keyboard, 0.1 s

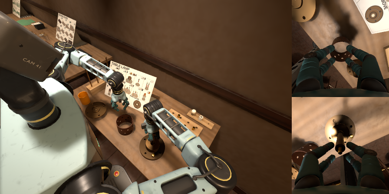R 42 668 355, 0 100 0, 34 0 -94, 28, tips 19 -22 131, 19 22 131, -19 22 131, -19 -21 131. L -146 667 545, 0 100 0, 95 0 33, 27, tips 19 22 131, 19 -21 131, -19 -21 131, -19 21 131. Base. Camera 857, 2 72 69, 100 -2 0

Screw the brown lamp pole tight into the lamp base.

R> d3 s3 q12 x1
